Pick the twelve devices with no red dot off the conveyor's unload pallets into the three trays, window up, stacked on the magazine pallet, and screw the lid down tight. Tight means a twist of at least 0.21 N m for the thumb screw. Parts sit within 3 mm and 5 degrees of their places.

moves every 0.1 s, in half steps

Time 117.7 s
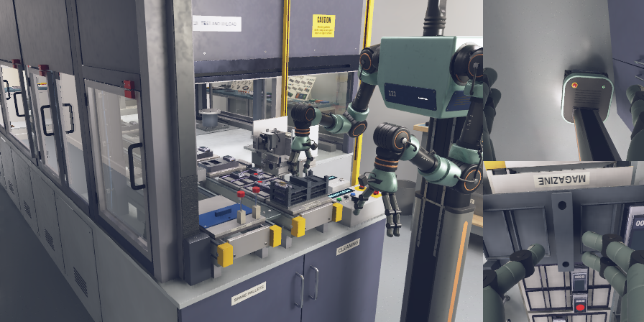C516 R560626649499600499421499439038t500472645i512527646m488527646e620587693 L592618515488599494461501592126t500575645i512426647m488426647e662597544

B481494500
hold
hold
hold
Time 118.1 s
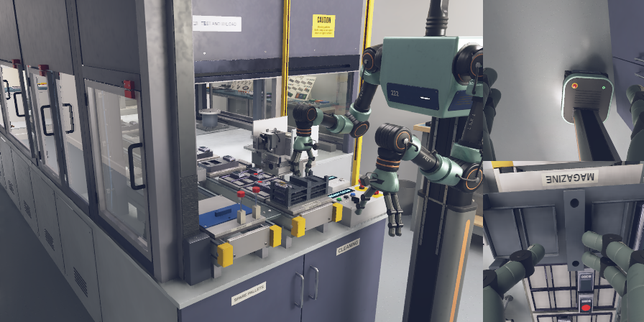C516 R560627649500600500421500439038t500472645i512527646m488527646e623588695 L591620515488599495461500592126t500575645i512426647m488426647e664596547

hold
hold
hold
hold
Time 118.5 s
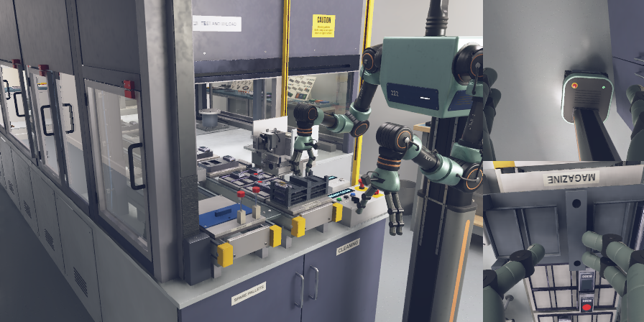C516 R562627650500600500421499439038t500472645i512527646m488527646e623587696 L593619516488599494461500592126t500575645i512426647m488426647e665596547

hold
hold
hold
R482498514
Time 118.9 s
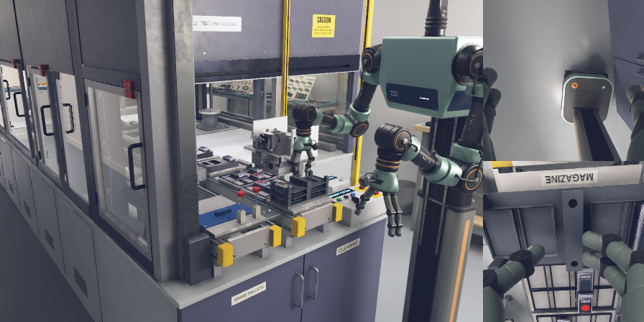C516 R560627650500600500421500439038t500472645i512527646m488527646e623588695 L592620515488599495461500592126t500575645i512426647m488426647e665596547

R462498532
R438500547
R425508553
R418520555
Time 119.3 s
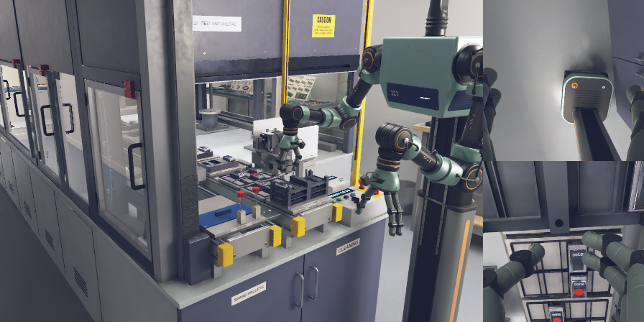C516 R546628660500600500421500439038t500472645i512527646m488527646e613581703 L592619516488599494461500592126t500575645i512426647m488426647e665596547

R423532552
R439554544
R458570531
R478568517502498502500
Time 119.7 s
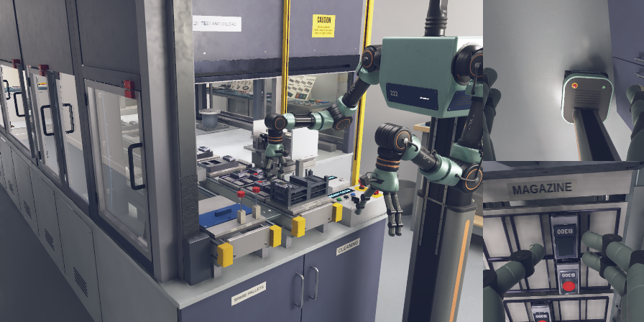C516 R534641668501600499421500439038t500472645i512527646m488527646e607581700 L592619516488599494461500592126t500575645i512426647m488426647e665596547

R492550506
R500528502
hold
hold
hold
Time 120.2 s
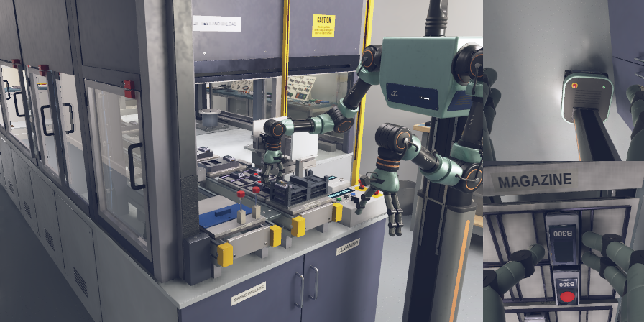C516 R533646669500600500421500439038t500472645i512527646m488527646e608583697 L592619516488599495461500592126t500575645i512426647m488426647e665596547

R502518498
R503534497
R503526497500502500500
hold
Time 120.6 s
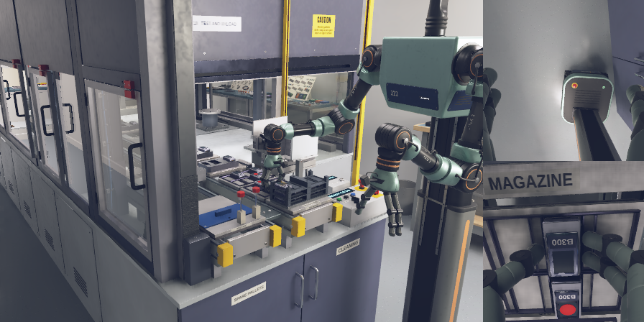C516 R533651669500600500421500439038t500472645i512527646m488527646e608585695 L592619516488599494461500592126t500575645i512426647m488426647e665596547

hold
hold
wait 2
R504496501t500500501
hold
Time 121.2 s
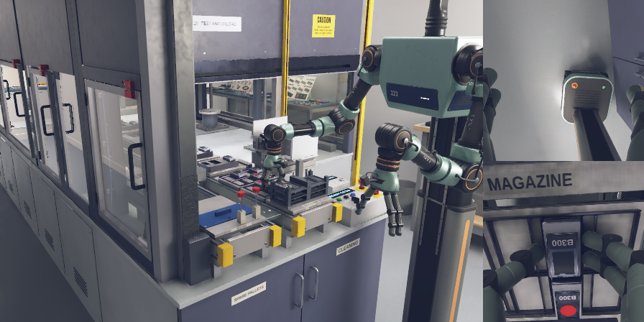C516 R533651669500600500421500439037t500473645i512527646m488527646e608585695 L592619516488599495461500592126t500575645i512426647m488426647e665596547

R502498500t500499501
hold
R502498500
Rt500504500i500496500m500496500
Rt500506500
Ri500496500m500495500
Rt500504499i500498500m500498500
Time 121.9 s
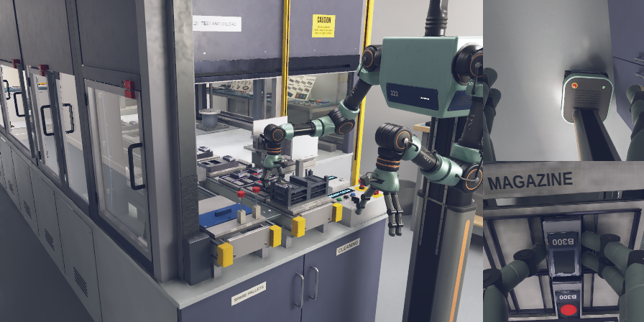C516 R533651669500600500421500439033t500475646i512525647m488525647e608585695 L592619516488599494461500592126t500575645i512426647m488426647e665596547

R502500498t500509496i500493498m500493498
Rt500515494i500489496m500489496
R502496498t500517494i500487496m500487496
R504476501
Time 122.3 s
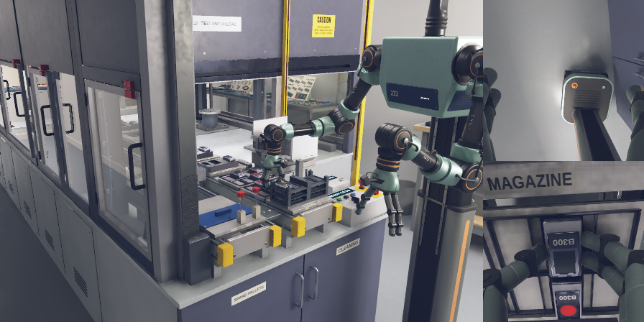C516 R533651669500600500421500439031t500476645i512524646m488524646e608585695 L592619516488599495461500592126t500575645i512426647m488426647e665596547

R506450501
R517428498
R534414493
R558416490
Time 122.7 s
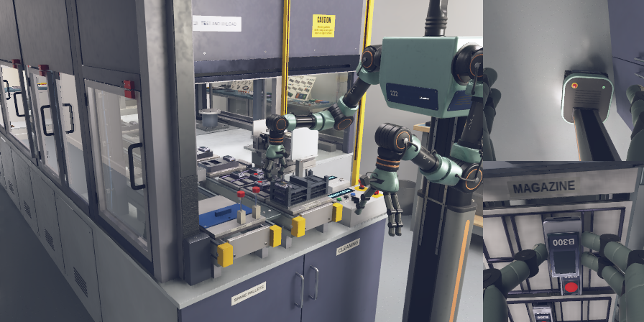C516 R536638668500600500421500439031t500477645i512524646m488524646e609580703 L592619516488599495461500592126t500575645i512426647m488426647e665596547

R574428488
R587448485
R599462481
R605480481
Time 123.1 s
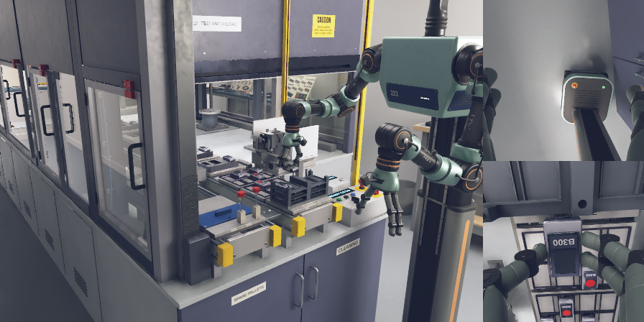C516 R554626666499600500421500439031t500477645i512524646m488524646e614568718 L592619516488599495461500592126t500575645i512426647m488426647e665596547

R604492483
R600502484
R592510484
R562524489
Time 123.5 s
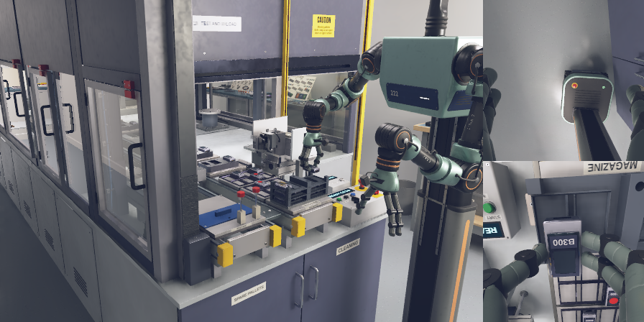C516 R574627662500600500421500439031t500477645i512524646m488524646e622560725 L592619516488599494461500592126t500575645i512426647m488426647e665596547

R526534494
R507526497
R502512498
hold
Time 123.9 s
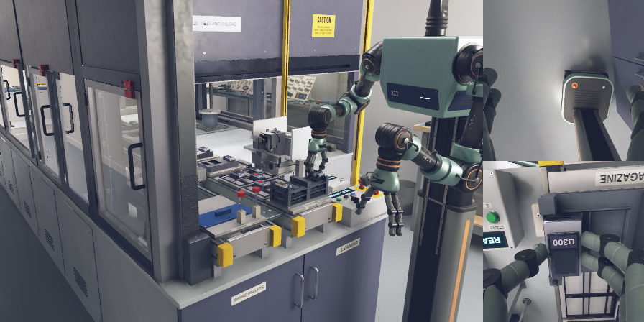C516 R578632661500600500421500439031t500477645i512524646m488524646e630567721 L592619516488599495461500592126t500575645i512426647m488426647e665596547

hold
hold
hold
R504510501500498500500
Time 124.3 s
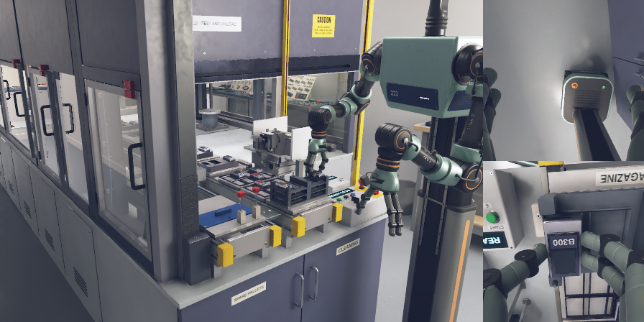C516 R578632661500600500421500439031t500477645i512524646m488524646e630567721 L592619516488599494461500592126t500575645i512426647m488426647e665596547

R502520500
R502516500
R502504498
hold
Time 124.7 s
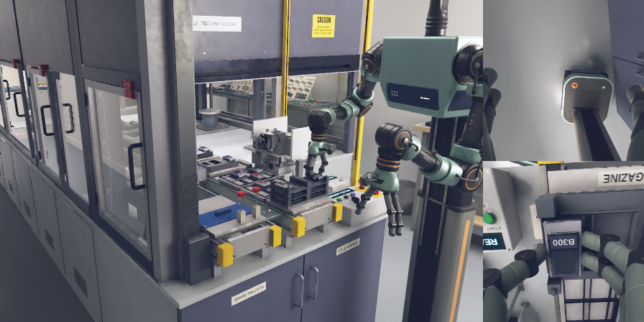C516 R578635661500600500421500439031t500477645i512524646m488524646e633570718 L592619516488599495461500592126t500575645i512426647m488426647e665596547

hold
Rt500512496i500490497m500490497
Rt500504499i500497499m500497499
R504496501t500499500i500501500m500501500
R502492500t500498500i500502500m500502500
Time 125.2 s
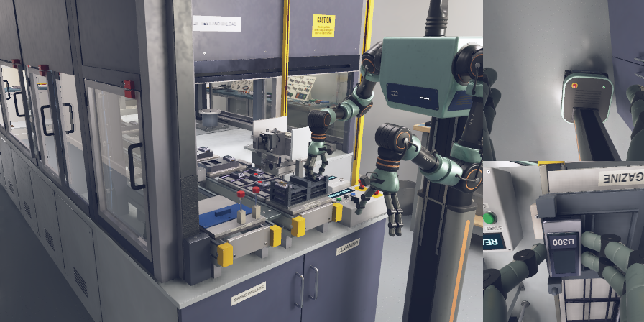C516 R578635662500600500421500439034t500475645i512526646m488526646e633570718 L592619516488599495461500592126t500575645i512426647m488426647e665596547

R500472500t500497500i500503500m500503500
R493452503500496500500t500496500i500504500m500504500
R469458511500484500500t500488500i500512500m500512500
R440478521500470500500t500484500i500515500m500515500
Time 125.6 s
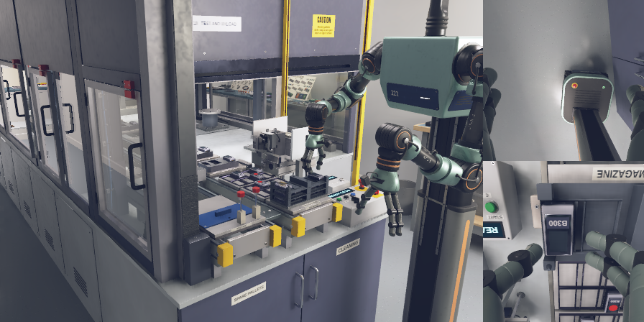C516 R573628663500600500426500433049t500467646i512533646m488533646e623561725 L592619516488599495461500592126t500575645i512426647m488426647e665596547

R422492525500464500500t500486500
R420498527500462500500
R422500527500462500500
R424502528500464502500
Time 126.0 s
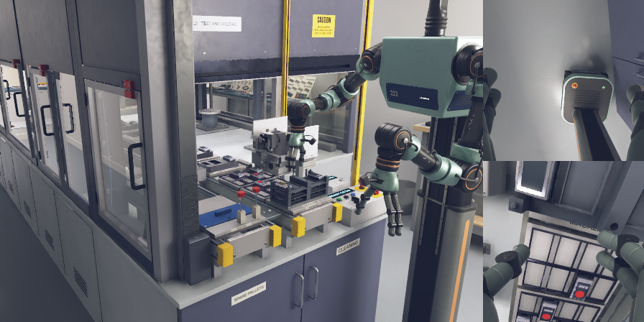C516 R555628669501600500447500415069t500456646i512542646m488542646e614560723 L592619516488599494461500592126t500575645i512426647m488426647e665596547

R424502528500464502500
R424502528500464502500
R425502532502462502500
R428502539502462500500
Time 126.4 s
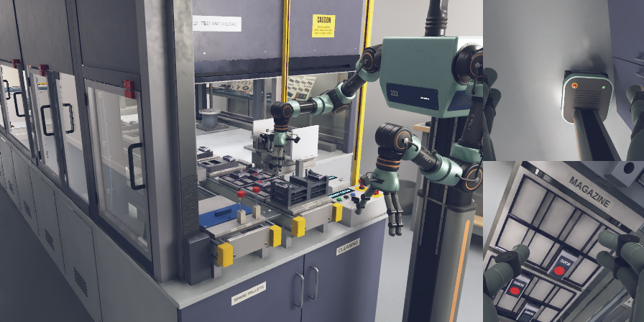C516 R539629676500600500472500404069t500456645i512542646m488542646e608566718 L592619516488599494461500592126t500575645i512426647m488426647e665596547

R432502548502462500500
R440504556500462502500
R450506565500462502500
R459506571502462502500
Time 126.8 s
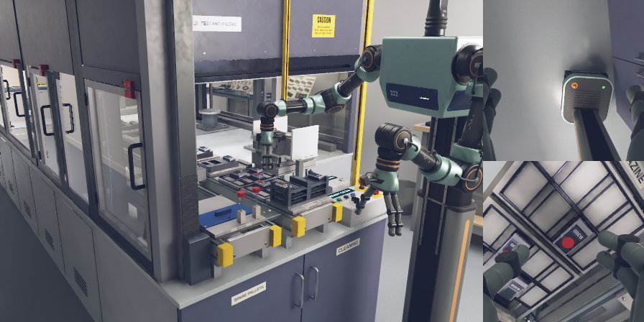C516 R526630688501600499499499400069t500456645i512542646m488542646e602566715 L592619516488599495461500592126t500575645i512426647m488426647e665596547

R468508577502462502500
R478508581502462502500
R486508581502464502500
R490508582502464500500
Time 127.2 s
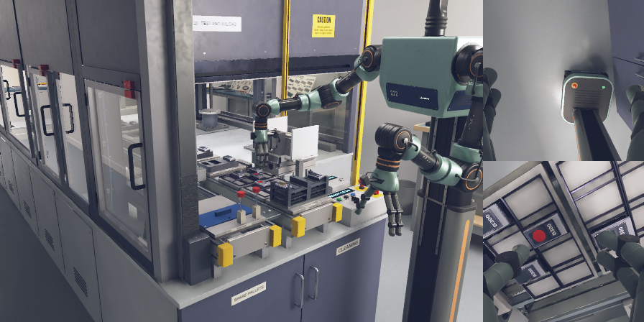C516 R521633706500600500526500403069t500456645i512542646m488542646e599561717 L592619516488599494461500592126t500575645i512426647m488426647e665596547

R492508582500462500500
R492508582500462502500
R492508582502462502500
R492506580502464500500
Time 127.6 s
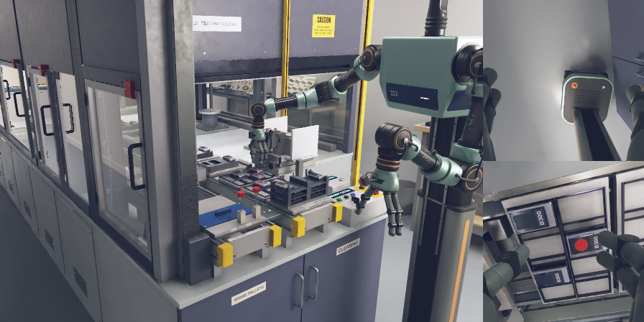C516 R518635724500600499552500414069t500456645i512542646m488542646e597558718 L592619516488599494461500592126t500575645i512426647m488426647e665596547

R492506570502472500500
R496506552502480500500
R500502529
hold
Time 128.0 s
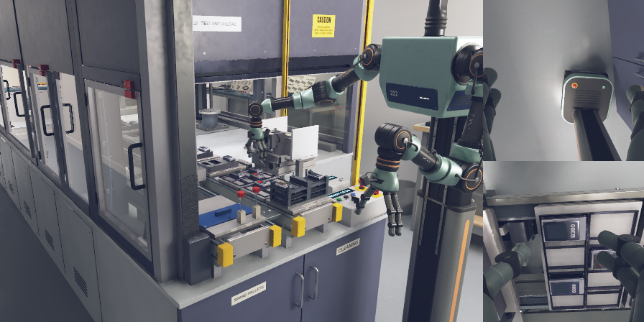C516 R517636733500600500561500421069t500456645i512542646m488542646e593558716 L592619516488599494461500592126t500575645i512426647m488426647e665596547

R502496498
hold
hold
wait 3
R505496497
